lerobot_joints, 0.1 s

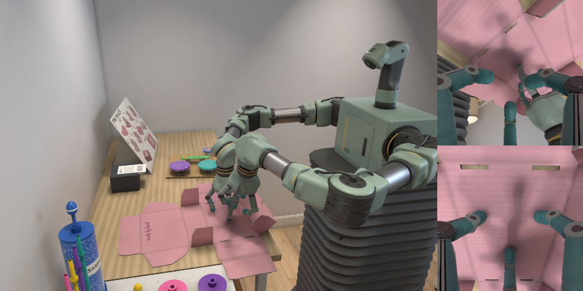R joints 86 17 -94 83 -125 102 59, 540 -56 17, 0 0 -100, -91 43 1, 75, tips 0 -45 147, 40 23 146, -39 22 146. L joints 91 33 -85 99 -110 91 35, 521 71 122, 6 -34 -94, 100 -5 8, 46, tips 0 30 132, 32 -14 135, -26 -15 132. Torso joints 307. Base. Camera 726 923 677, -15 -91 -38, -99 17 -1
{"right_j1.pos": 85.8, "right_j2.pos": 17.4, "right_j3.pos": -93.8, "right_j4.pos": 82.8, "right_j5.pos": -124.7, "right_j6.pos": 101.7, "right_j7.pos": 59.3, "right_grip.pos": 53, "right_thumb_x.pos": 0.0, "right_thumb_y.pos": -45.5, "right_thumb_z.pos": 146.5, "right_index_x.pos": 39.9, "right_index_y.pos": 23.1, "right_index_z.pos": 146.3, "right_middle_x.pos": -39.3, "right_middle_y.pos": 22.1, "right_middle_z.pos": 146.4, "left_j1.pos": 90.6, "left_j2.pos": 33.0, "left_j3.pos": -84.7, "left_j4.pos": 98.6, "left_j5.pos": -110.4, "left_j6.pos": 90.6, "left_j7.pos": 34.5, "left_grip.pos": 33, "left_thumb_x.pos": 0.0, "left_thumb_y.pos": 29.6, "left_thumb_z.pos": 132.2, "left_index_x.pos": 31.7, "left_index_y.pos": -13.6, "left_index_z.pos": 134.5, "left_middle_x.pos": -25.6, "left_middle_y.pos": -14.7, "left_middle_z.pos": 132.3, "t1.pos": 307.3, "forward.pos": 0.0, "left.pos": 0.0, "turn_left.pos": 0.0}

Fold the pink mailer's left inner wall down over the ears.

{"right_j1.pos": 84.9, "right_j2.pos": 17.5, "right_j3.pos": -94.2, "right_j4.pos": 83.1, "right_j5.pos": -125.5, "right_j6.pos": 100.8, "right_j7.pos": 59.8, "right_grip.pos": 55, "right_thumb_x.pos": 0.0, "right_thumb_y.pos": -46.2, "right_thumb_z.pos": 146.5, "right_index_x.pos": 40.8, "right_index_y.pos": 23.6, "right_index_z.pos": 147.7, "right_middle_x.pos": -39.4, "right_middle_y.pos": 26.6, "right_middle_z.pos": 147.4, "left_j1.pos": 90.6, "left_j2.pos": 32.1, "left_j3.pos": -82.7, "left_j4.pos": 91.3, "left_j5.pos": -112.5, "left_j6.pos": 92.4, "left_j7.pos": 52.3, "left_grip.pos": 31, "left_thumb_x.pos": 0.0, "left_thumb_y.pos": 29.6, "left_thumb_z.pos": 132.1, "left_index_x.pos": 26.2, "left_index_y.pos": -14.6, "left_index_z.pos": 132.6, "left_middle_x.pos": -25.9, "left_middle_y.pos": -14.8, "left_middle_z.pos": 132.4, "t1.pos": 307.0, "forward.pos": -0.1, "left.pos": 0.0, "turn_left.pos": 0.0}
